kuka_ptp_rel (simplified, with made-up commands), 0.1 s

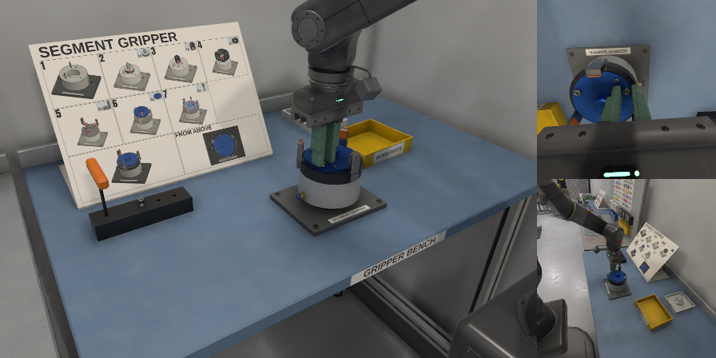R joints -29 25 98 0 57 -153, 453 143 119, 0 0 -100, -3 100 0, 15. Torso joints 438. Base. Camera -38 579 459, 72 -48 -51, -55 -84 1

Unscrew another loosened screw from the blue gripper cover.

PTP_REL {A1 -0.03, A2 -0.02, A3 -0.05, A4 0.02, A5 0.11, A6 11.23}
